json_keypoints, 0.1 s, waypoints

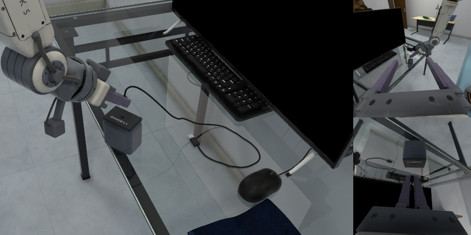R 723 45 139, 62 35 -70, -46 89 4, 9. L 505 271 386, 62 -71 -34, -74 -67 5, 80. Camera 529 -484 601, 39 64 -67, 88 -46 8
{"right": {"points": [648.9, 3.2, 223.2, 730.0, 32.1, 138.3, 716.7, 58.1, 139.4]}, "left": {"points": [430.2, 355.9, 427.2, 467.8, 237.6, 388.8, 541.7, 304.9, 384.1]}}

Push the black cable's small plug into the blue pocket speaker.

{"right": {"points": [643.7, 1.8, 213.6, 725.6, 40.7, 134.4, 715.3, 57.8, 134.6]}, "left": {"points": [430.1, 355.9, 427.4, 467.7, 237.5, 388.9, 541.6, 304.8, 384.3]}}
